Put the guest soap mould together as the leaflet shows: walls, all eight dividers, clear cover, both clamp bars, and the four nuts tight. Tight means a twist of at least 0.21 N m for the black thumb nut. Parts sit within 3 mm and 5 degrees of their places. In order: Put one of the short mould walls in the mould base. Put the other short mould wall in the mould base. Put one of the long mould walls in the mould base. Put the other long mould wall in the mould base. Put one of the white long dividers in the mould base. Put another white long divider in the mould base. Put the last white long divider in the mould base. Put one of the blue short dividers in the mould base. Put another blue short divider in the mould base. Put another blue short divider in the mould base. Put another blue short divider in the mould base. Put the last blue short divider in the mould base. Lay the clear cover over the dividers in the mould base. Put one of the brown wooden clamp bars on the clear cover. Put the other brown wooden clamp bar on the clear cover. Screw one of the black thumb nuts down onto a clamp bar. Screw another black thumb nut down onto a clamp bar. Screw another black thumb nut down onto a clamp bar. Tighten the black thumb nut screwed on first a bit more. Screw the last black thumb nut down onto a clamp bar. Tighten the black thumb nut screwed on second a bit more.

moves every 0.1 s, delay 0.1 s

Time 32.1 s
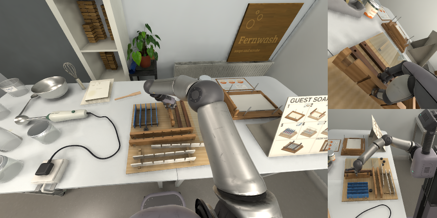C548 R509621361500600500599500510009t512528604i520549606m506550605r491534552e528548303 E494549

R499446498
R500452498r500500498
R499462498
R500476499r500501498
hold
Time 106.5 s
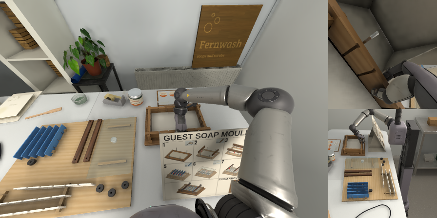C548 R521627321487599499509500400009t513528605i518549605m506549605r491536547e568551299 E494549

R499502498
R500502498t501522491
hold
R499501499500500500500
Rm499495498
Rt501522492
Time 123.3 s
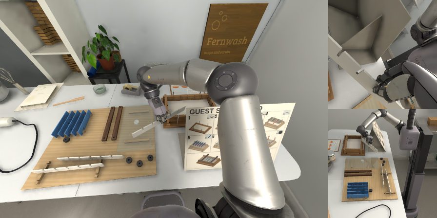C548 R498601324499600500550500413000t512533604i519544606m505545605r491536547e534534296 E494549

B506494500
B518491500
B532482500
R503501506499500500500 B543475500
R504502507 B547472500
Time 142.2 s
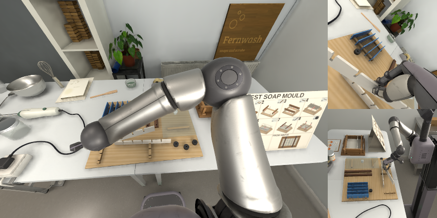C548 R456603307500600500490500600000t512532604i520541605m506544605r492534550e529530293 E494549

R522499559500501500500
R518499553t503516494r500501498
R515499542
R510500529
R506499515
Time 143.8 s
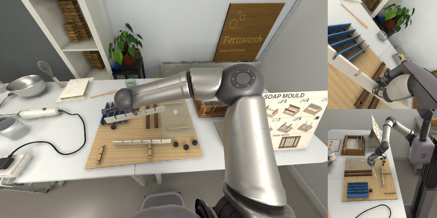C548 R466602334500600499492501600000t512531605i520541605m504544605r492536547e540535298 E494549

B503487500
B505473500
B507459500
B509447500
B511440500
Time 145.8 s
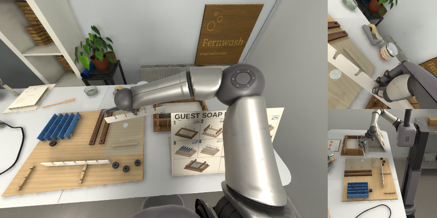C548 R466602334500600499492501600000t512531604i520542605m504544605r492536547e537535296 E494549

B524435500
B524436500
B523441500
B520447500
B517454500
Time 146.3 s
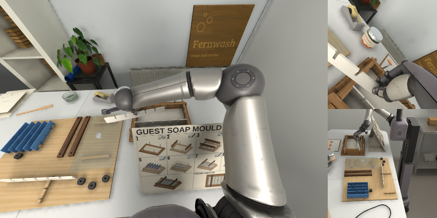C548 R466602334500600499492501600000t512532604i520542605m504544605r492536547e536535296 E494549

B514463500
B510474500
B505486500
hold
hold
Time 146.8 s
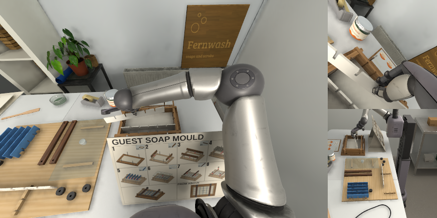C548 R465602334500600499492501600000t512532604i520542605m504544605r492536547e538535297 E494549

hold
hold
hold
hold
hold
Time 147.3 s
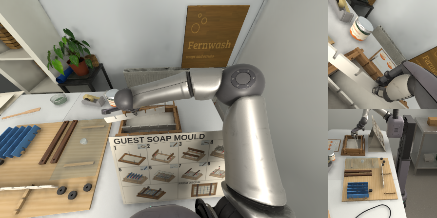C548 R466602334500600499492501600000t512532604i520542605m504544605r492536547e540535298 E494549

hold
R508499502
R518499505500501500500
R530499510
R535501512
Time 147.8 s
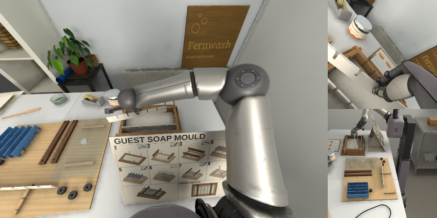C548 R469602336500600499492501600000t512532604i520542605m504544605r492536547e542535298 E494549

R529511510500501500500
R518520506
R507527502
R501525500500500499500
R499517499
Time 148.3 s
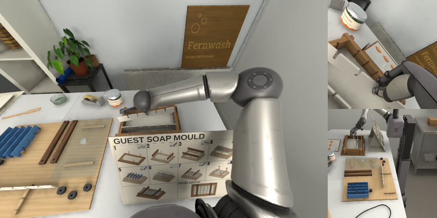C548 R479609339500600499493501600000t512532604i520542605m504544605r492536547e550537298 E494549

hold
hold
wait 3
Rt503517494i498495498m500492496
R499498499
hold
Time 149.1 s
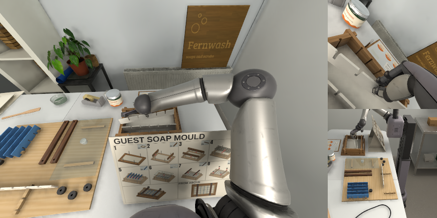C548 R479612339500600499493501600000t512532604i520542605m505544605r492536547e549538299 E494549

hold
hold
R501500500501503500500
R502500500502506501500
R503501500503508501500
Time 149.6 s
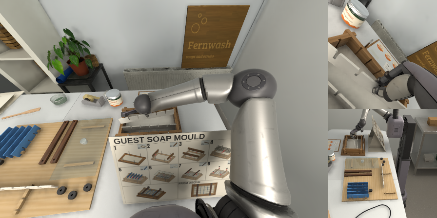C548 R479612339500600500495500600000t512532605i519542605m505544605r492536547e549538299 E494549

R503500500504508501500
R503501500503508500500
R503500500503507500500
R502500499502505500500
R500500499
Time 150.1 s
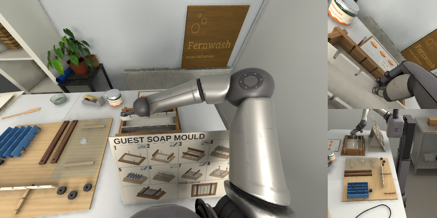C548 R480612340499600504506496600000t512532605i519542605m505544605r492536547e547538299 E494549

hold
hold
hold
R500503499i500496498m499492495
R499506499500500499500
R498508499
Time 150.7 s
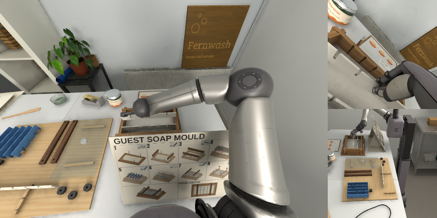C548 R480613340499600505508495600000t512532605i520542605m505544605r492536547e547538299 E494549

R497506499
R498504499500500501500
R499502499
R500502499500500502500
R500503500500500502500
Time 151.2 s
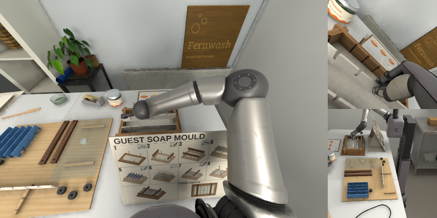C548 R480615339499600505508495600000t512532605i520542605m504544605r492536547e546539300 E494549

R500504500500500502500
R500504500500500502500
R500503499
hold
hold
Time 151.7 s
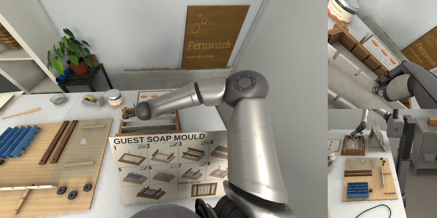C548 R480617340497600505508496600000t512532605i520542605m504544605r492536547e547540300 E494549

hold
R499504499
R500509499t503517493i498495498
R500513499500500499500
R500514500
R500514499
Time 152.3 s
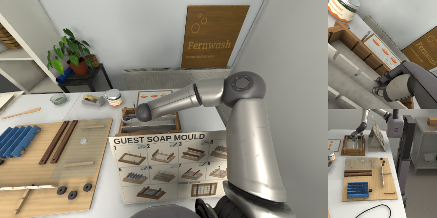C548 R480620340497600505508495600000t512532605i520542605m504544605r492536547e546541301 E494549

R500513499
R499509499
hold
hold
hold
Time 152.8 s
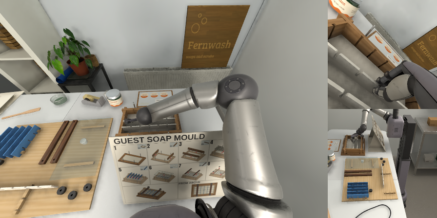C548 R480624340497600505508495600000t512532604i519542605m504544605r492536547e545543302 E494549

R499503499500499499500
R499506499501499498500
hold
R500506500
hold
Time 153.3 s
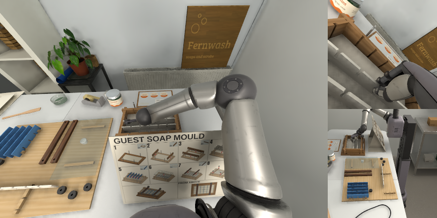C548 R480625340498600506507494600000t512532604i519542605m504544605r492536547e544543303 E494549

hold
R499500500500500500500
hold
hold
hold
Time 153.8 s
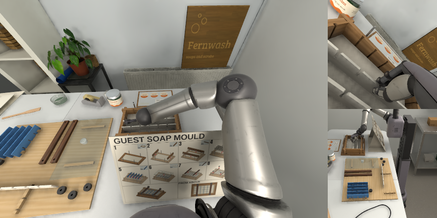C548 R480624340498600506507494600000t512532604i519542605m504544605r492536547e544543303 E494549

hold
R499499499
hold
hold
R499500500
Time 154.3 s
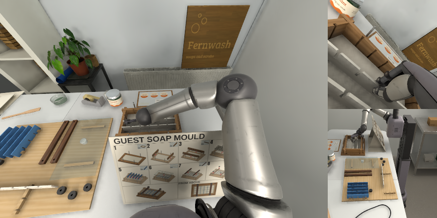C548 R480624340498600506507494600000t512532604i519542605m504544605r492536547e544543302 E494549

Rt502514495i499496498m500493497
R500503499t501505499i500499500m500498499
R500506499499501499500t500499500i500501500m500501500
Rt500498500i500502501m500502500
R500504499t500497500i500503501m500503500
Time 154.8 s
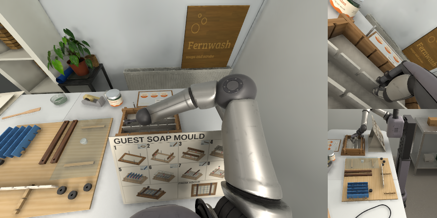C548 R480625340499600506507494600001t512530605i520542606m504545605r492536547e544543303 E494549

R500491499t500496500i500505501m500504500
R499476499t501492499i499514499m500508500r500499504
R497460499t501495500i500512500m501507500
R493452499500499500500t501498500i501511500r500500506
R479455499499497500500i501503499r500499505
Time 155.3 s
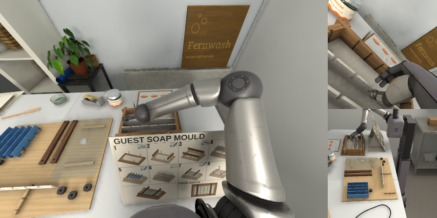C548 R480618340499600505508495600018t512523604i519554606m504553605r492535550e545540301 E494549

R463463499498495500500r500499504
R449478498496494499500r500499503
R443489498496493499500
R448498498497494499500
R459500498498495500500
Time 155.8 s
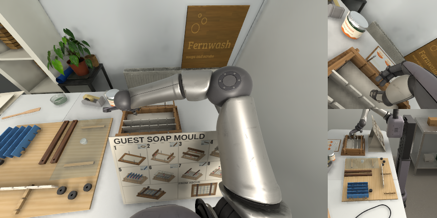C548 R463606339500600501500499600018t513524605i520555605m505554605r492534555e536537299 E494549

R475500498499497500500
hold
hold
hold
hold
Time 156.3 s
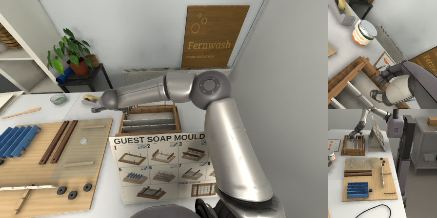C548 R454606339500600499496501600018t513524605i520555605m505554605r492534555e527539299 E494549

hold
hold
R500499500
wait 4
B499504500
B496511500
B493520500
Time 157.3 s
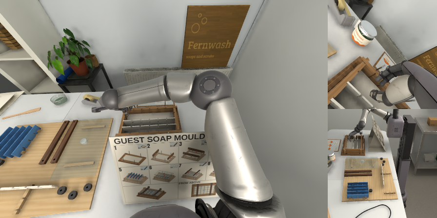C548 R454606339500600500497500600018t513524605i520555605m505554605r492534555e527539299 E494549

B490529500
B487538500
B484546500
B482552500
B480558500
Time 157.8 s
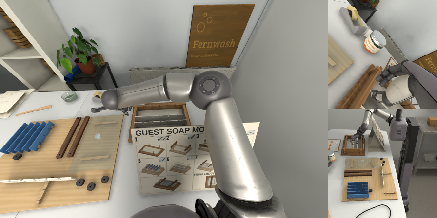C548 R454606339500600500496500600018t513524605i520555605m505554605r492534555e526539299 E494549

B479563500
B478567500
B477569501
R499500499 B476570501
B476570500
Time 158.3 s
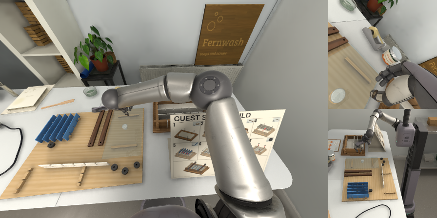C548 R454606339500600500496500600018t513524605i520555605m505554605r492534555e531539301 E494549

B476569500
B477566500
B479563500
B480558500
B482552500
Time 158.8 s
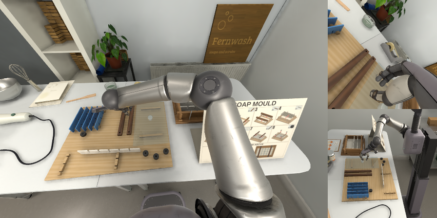C548 R455606339500600500497500600018t513524605i520555605m505554605r492534555e530539301 E494549

B484545500
B487538500
B490530500
B493521500
B496512500
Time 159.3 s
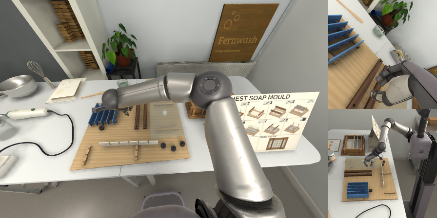C548 R455606339500600500497500600018t513524605i520555605m505554605r492534555e529539300 E494549

hold
hold
hold
hold
hold
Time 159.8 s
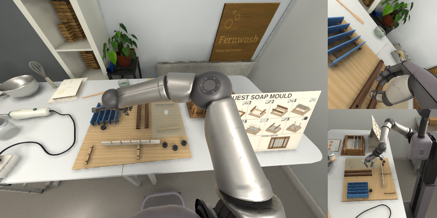C548 R454606339500600500497500600018t513524605i520555605m505554605r492534555e527539299 E494549

R502499486
R507499473
R512498455
R514499445
R515505442
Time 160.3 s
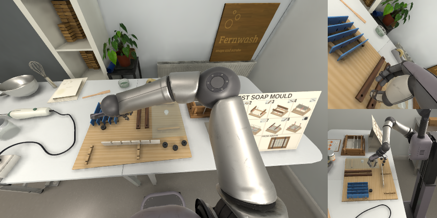C548 R457606329500600500496500600018t513524605i520555605m505554605r492534555e529536298 E494549

R514513447
R511524460
R506531474
R502535486
R500532494
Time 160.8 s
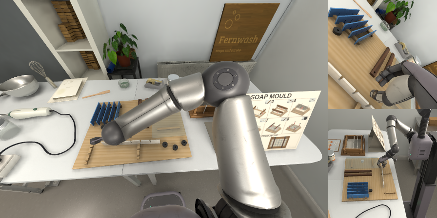C548 R462614312500600500497500600018t513524605i520555605m505554605r492534555e530533296 E494549

R500521498
hold
hold
hold
hold
R495505498
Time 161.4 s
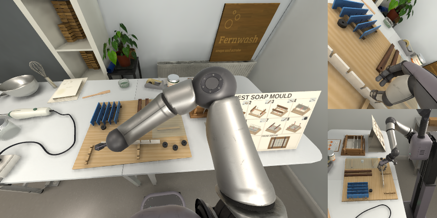C548 R462621311500600500497500600018t513524605i520555605m505554605r492534555e527536297 E494549

R492511496
R491516495
R493517495
R497516497
R499515498
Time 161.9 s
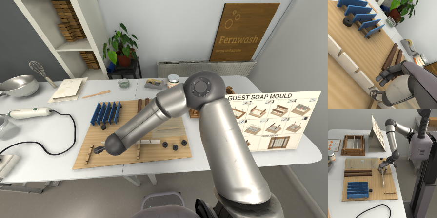C548 R460626309500600500497500600018t513524605i520555605m505554605r492534555e523538298 E494549

R500510500
hold
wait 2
Rt500504500i500497500m500497500
Rt500505500i500496500m500496500
Rt500505500i500496500m500496500
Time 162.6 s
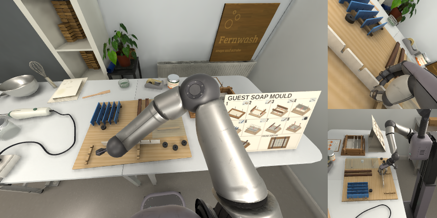C548 R459630309500600500497500600017t513525605i520554605m505554605r492534555e521541298 E494549

Rt500505500i500496500m500496500
Rt500505500i500496500m500496500
Rt500505500i500496500m500496500
Rt500505500i500495500m500496500
Rt500505500i500495500m500495500
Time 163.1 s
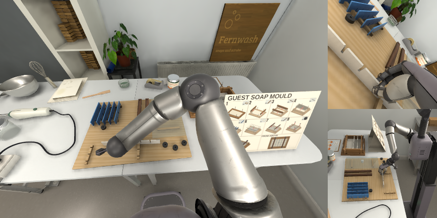C548 R459630309500600500497500600003t513532605i520548605m505548605r492534555e521541298 E494549

R500498499t500502499i500497500m501500500
R500490499t500507497i499498498m500498498
R499479500t501513495i499496498m500496497r500500498
R499465500t501516493i498495497m499493496
R500455500r500500497
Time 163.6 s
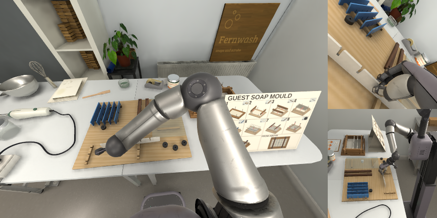C548 R460627309500600500497500600000t513534605i520546605m505547605r492534555e522539298 E494549

R500449499t501514495i499494498
R500449500t501513495r500500498
R500456500r500500498
R500465500
R500479499r500500498
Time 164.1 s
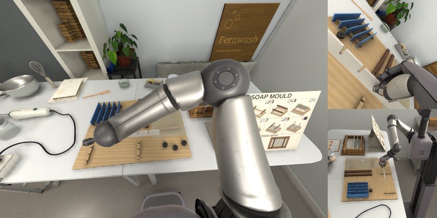C548 R459609309500600500497500600000t513535604i520546605m505547605r492534552e529530294 E494549

hold
R500497499i498494497r500500498
hold
hold
R500500500r500501499
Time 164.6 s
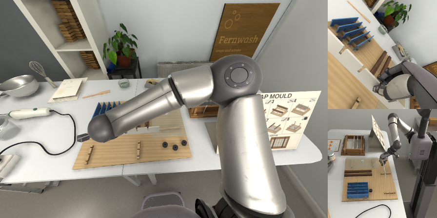C548 R460602309500600500496500600000t513535604i520546605m505547605r492534549e531528292 E494549

R501501503
R506504511e504500500
R513508523e509496498
R522510536500499500500r500501499e513492495
R531511549e516489492
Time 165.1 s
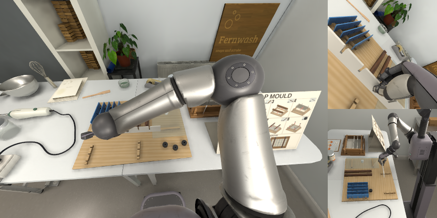C548 R461603313500600500497500600000t513535604i520546605m505547605r492535548e532528292 E494549

R541509559e518487490
R550506567501499500500e519487488
R559501572e519488488
R566494573501499500500e520491490
R568489568501499500500e521495493
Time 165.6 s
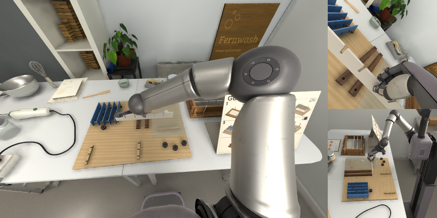C548 R479607338500600499495501600000t513535604i520546605m505547605r492536547e540523288 E494549

R562486557e521498497
R551487542501499500500e518501499
R535489528e514502500
R520493515e508501500
R508496506e503501500
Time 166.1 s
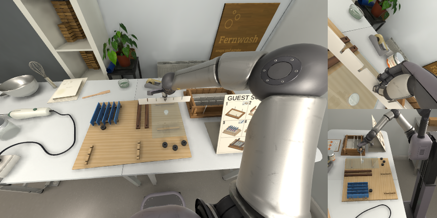C548 R503603361500600500494500600000t513535604i520546605m505547605r492536547e548522287 E494549

hold
hold
hold
hold
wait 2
R498499498
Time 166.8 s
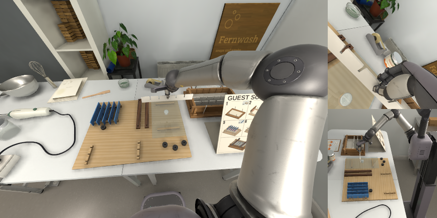C548 R505602363500600500494500600000t513535604i520546605m505547605r492536547e549523287 E494549

hold
hold
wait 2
B501496500
B504488500
B508476500
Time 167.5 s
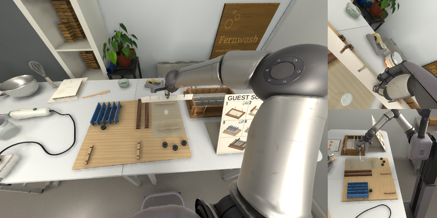C548 R505602363500600500493500600000t513535604i520546605m505547605r492536547e549522287 E494549

B511465500
B514456500
B516448500
B518441500
Ri499494498m500492496 B519436500
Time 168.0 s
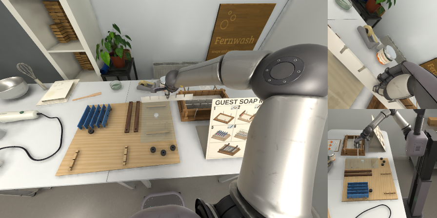C548 R505602363500600500494500600000t513535604i520546605m505547605r492536547e549522287 E494549

B521433499
B521432499
B521433500
B520436500
B519440500
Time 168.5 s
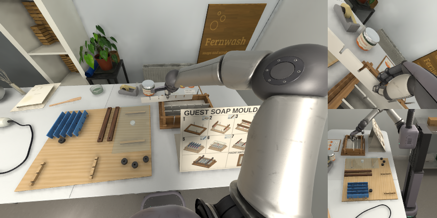C548 R505602363500600500494500600000t513535604i520546605m506546605r492536547e548522287 E494549

B517446500
B514454500
B511464499
B508474500
B505484500
